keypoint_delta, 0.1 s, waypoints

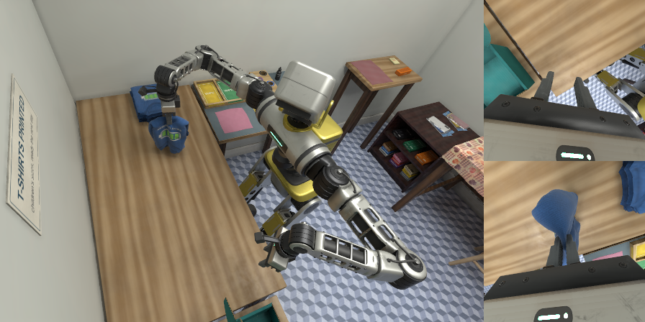R -172 817 814, 0 100 1, -23 -1 97, 8. L 200 854 302, -24 97 9, 36 0 93, 40. Base. Camera 1028, 12 78 61, 99 -15 0

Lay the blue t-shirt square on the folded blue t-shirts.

R490500520500500505500500495 L501500500500500500499500500 B500500500
